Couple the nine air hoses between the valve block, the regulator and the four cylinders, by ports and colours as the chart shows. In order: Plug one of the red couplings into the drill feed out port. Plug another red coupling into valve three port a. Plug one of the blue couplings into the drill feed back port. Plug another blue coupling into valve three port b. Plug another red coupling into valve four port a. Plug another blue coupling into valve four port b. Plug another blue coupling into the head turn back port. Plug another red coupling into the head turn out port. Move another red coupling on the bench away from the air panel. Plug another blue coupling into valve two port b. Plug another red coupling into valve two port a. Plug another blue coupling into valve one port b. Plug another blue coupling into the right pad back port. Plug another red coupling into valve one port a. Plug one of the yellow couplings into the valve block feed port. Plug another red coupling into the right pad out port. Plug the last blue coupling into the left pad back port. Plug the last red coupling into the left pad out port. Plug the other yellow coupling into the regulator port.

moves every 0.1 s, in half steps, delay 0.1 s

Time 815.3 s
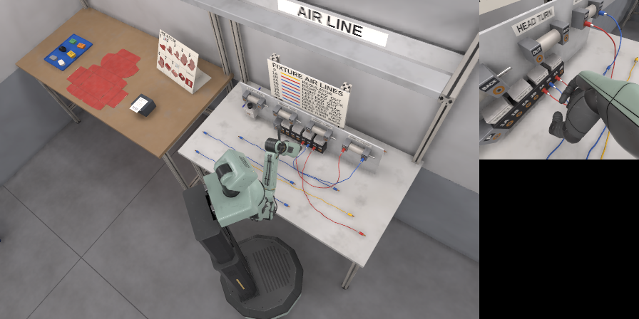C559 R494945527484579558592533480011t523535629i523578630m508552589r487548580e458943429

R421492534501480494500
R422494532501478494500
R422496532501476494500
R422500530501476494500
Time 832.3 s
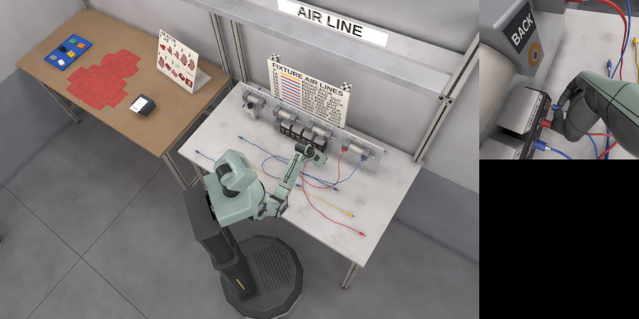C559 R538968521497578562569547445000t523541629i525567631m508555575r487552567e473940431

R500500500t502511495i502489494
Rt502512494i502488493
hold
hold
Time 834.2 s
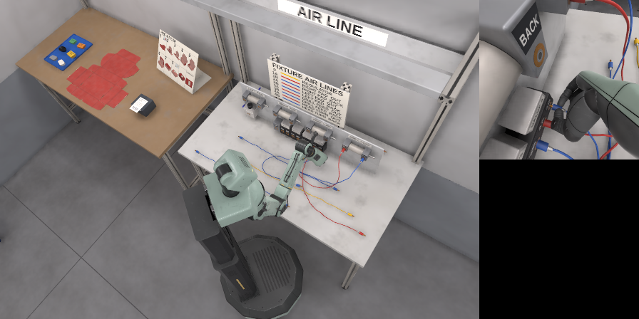C559 R539968522497578562569547445000t522542628i525567631m508555576r487552567e473940432

R508498509
R508500511
R508500511
R508498513
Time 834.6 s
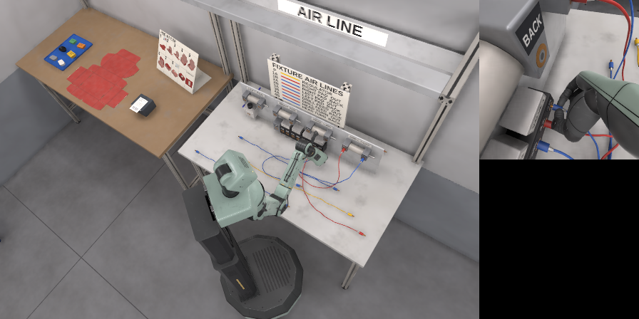C559 R539968522497578562569547445000t522542628i525567631m508555576r487552567e474939433

R511500514
R511500514
R511500514
R513500516
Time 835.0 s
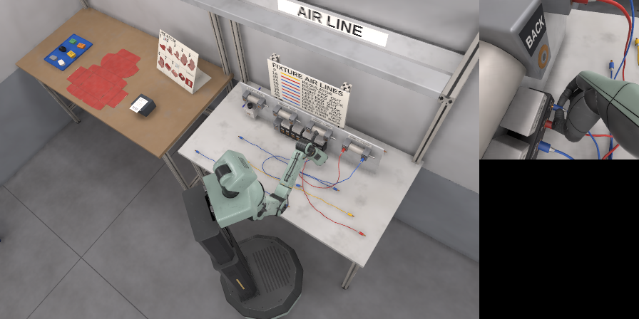C559 R539968523497578562569547445000t521542628i525567631m508555576r487552567e474939433

R513500518
R511500518
R511500516
R513500518
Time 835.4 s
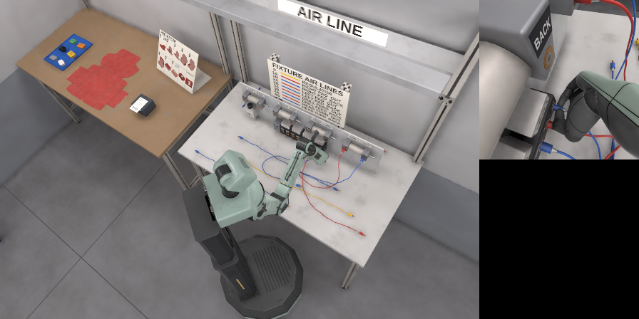C559 R540968523497578562569547445000t521542628i525567631m508555576r487552567e475939434

R516500520
R516500522
hold
hold
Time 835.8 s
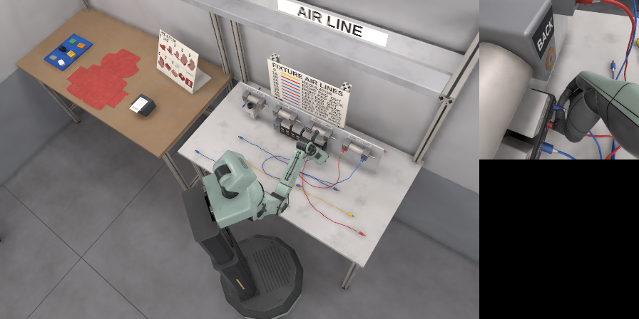C559 R540968524497578562569547444000t519542627i525567631m508555576r487552567e475938435

R513500518500498500500
R508500513
R503500506
R500500500
R495502495
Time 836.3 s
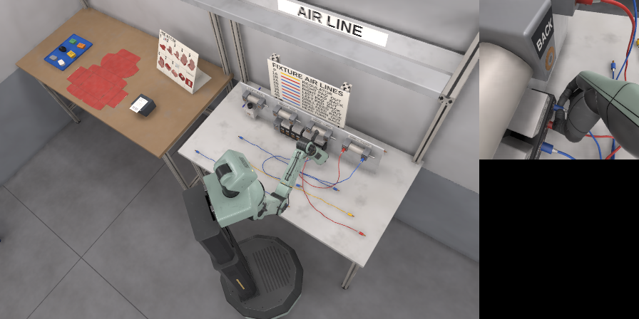C559 R540968524497578562569547445000t520542628i525567631m508555576r487552567e474939434

hold
Rt504522488i505479486m500500499
Ri504478485
Rt504523486i505478484
hold
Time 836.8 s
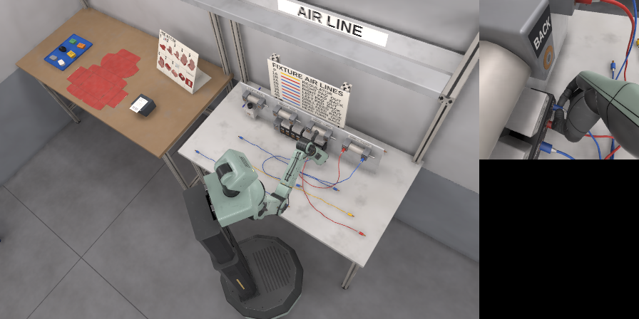C559 R540968523496578562569547445000t522542628i525567631m508555575r487552567e474939434

Ri505477484
Rt503518491i504482489
Rt501506497i501493497
R500500498t500499500i501500500
Ri500501500
Rt500499500
Ri499501500
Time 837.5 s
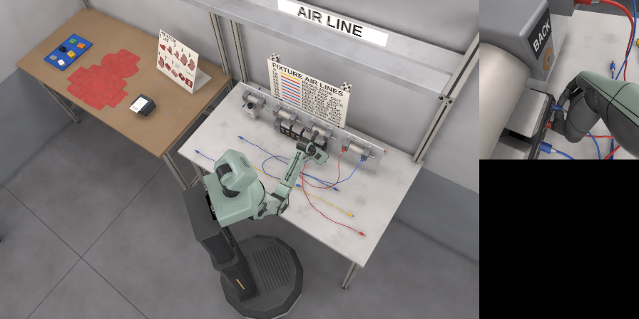C559 R540968523496578562569547445002t521540628i524569631m508555575r487552567e474939433

Rt500497500i500503500
Rt500493500i499509499m500499504r500498504
Rt501490502i499511499m500499507r500498506
R500500500t501495500i499507499m500500507r500499506
Rt501500500i500502500m500500507r500499507
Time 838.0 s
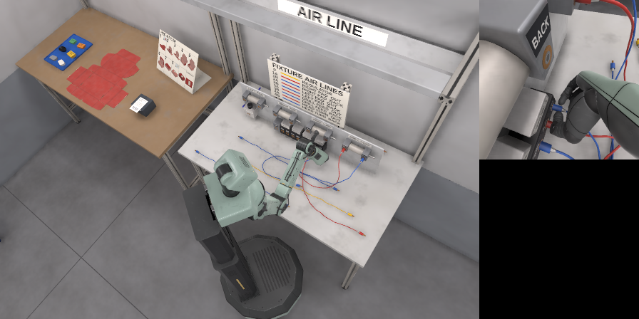C559 R540968523496578562569547445015t522532629i523579631m508553580r487550571e474939433

R500498498i500498500m500499508r500498507
R501490492t500501500i500499500
R501480484t500505498i500495498m500499502r500499501
R501474480498494498500t500501500i500499500m500500501r500500501
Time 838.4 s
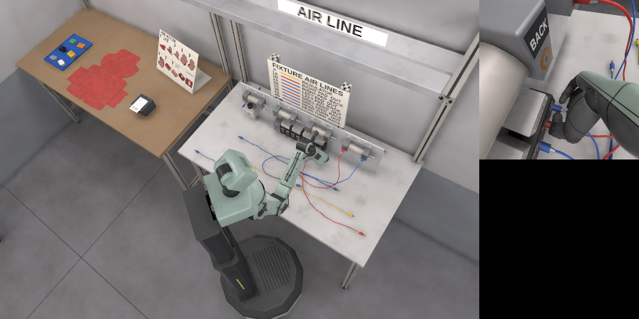C559 R540967522496578562569547445013t522533629i523578630m508552589r487548579e474939433

R498472476493486495500t500501500i500499500
R496474476488480492500t501505498i501495498m500500498r500501498
R492478479486476490500t500499500i500500501m500500501r500500501
R491480481486472490500t500500501i500501501r500500501
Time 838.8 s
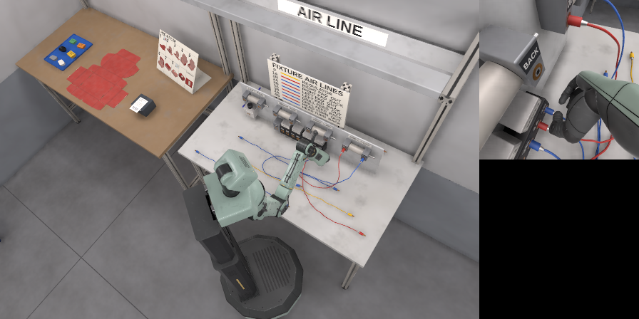C559 R539961516493582556577540451006t523538627i524574629m508552588r487549578e474940431

R491482481486472488500
R489482484486474488500
R483482487486474490500
R480482487486474490500
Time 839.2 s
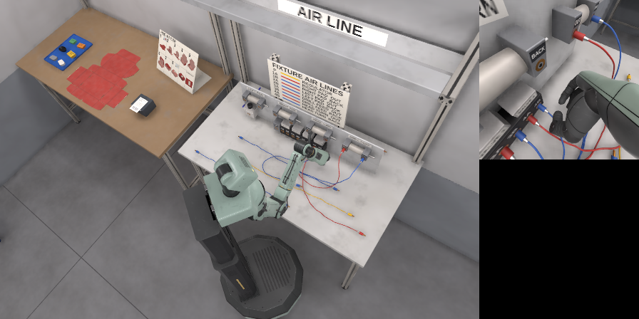C559 R536957512490589545589528465009t523536629i524576631m508552590r487549580e472941430

R478482488486474490500
R476480490488474490500
R472480493486472490500
R472482493486474490500
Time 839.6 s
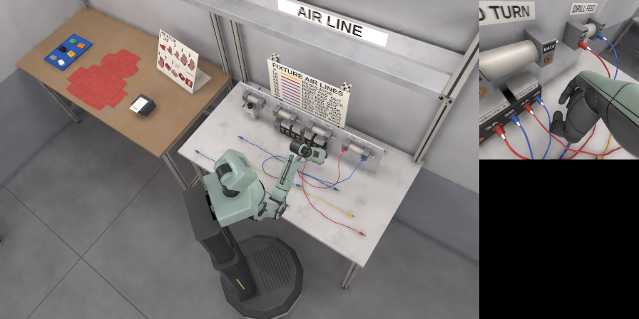C559 R531953509489594533597518482009t523536629i524576631m508552590r487549580e470941429

R470482493486474490500
R468482491486472490500
R470484491486474490500
R470486491486474490500
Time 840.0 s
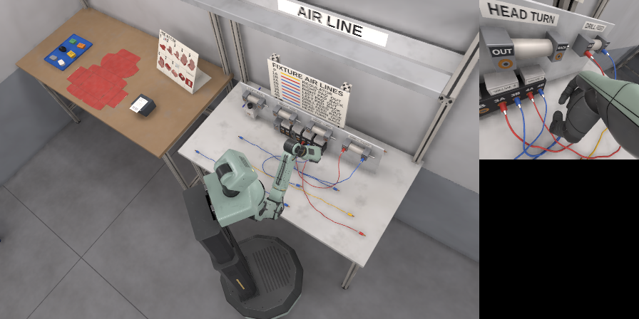C559 R524949506491597521600509501009t523536629i524576631m508552590r487549580e467942429

R472488491486474488500
R474492488488472490500
R475494486488472490500
R477496484486474490500
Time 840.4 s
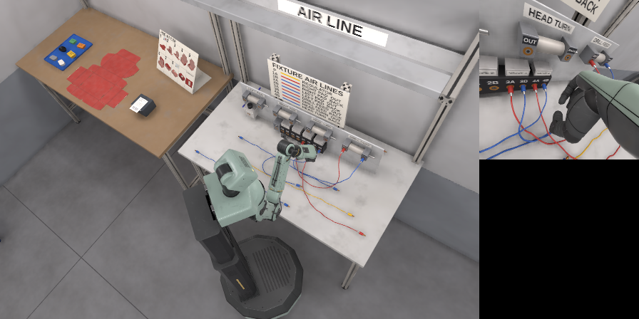C559 R518947503496600509598502521009t523536629i524576631m508552590r487549580e464943426

R479498481486474490500
R480502479486474490500
R479504475486474490500
R477506473486474490500
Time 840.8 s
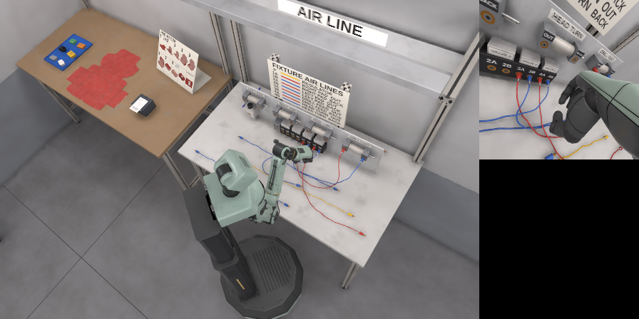C559 R514947498504600498591497541009t523536629i524576631m508552590r487549580e461945421

R477508473486474490500
R477508472486474490500
R476510470486474490500
R476512470486474490500
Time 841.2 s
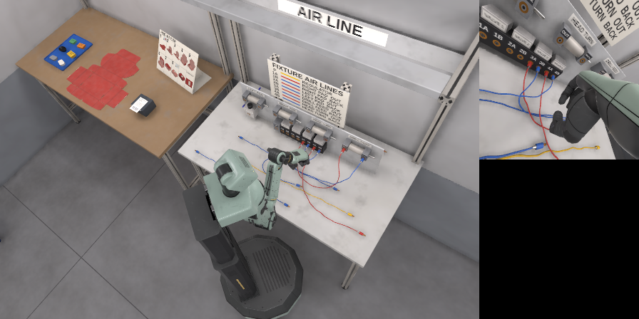C559 R509948492513599489581495559009t523536629i524576631m508552590r487549580e457947413

R477514472486474490500
R479518473486474490500
R481520475486474490500
R484522476486472490500
